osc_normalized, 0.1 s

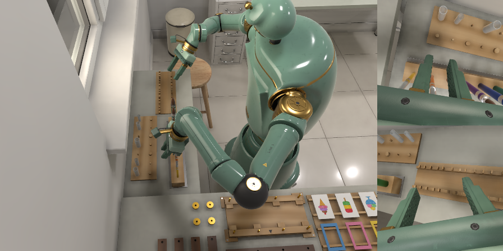R 480 -183 876, 57 34 -75, 34 -93 -16, 66. L 529 244 896, 42 0 -91, 1 -100 0, 23. Base. Camera 482 788 1809, -4 -58 -81, -100 7 0

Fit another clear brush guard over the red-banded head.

[0.000, 0.000, 0.000, 0.000, 0.000, 0.000, -0.21, 0.075, -0.103, -0.024, 0.000, 0.000, 0.000, 0.58, 0.000, 0.000, 0.000]
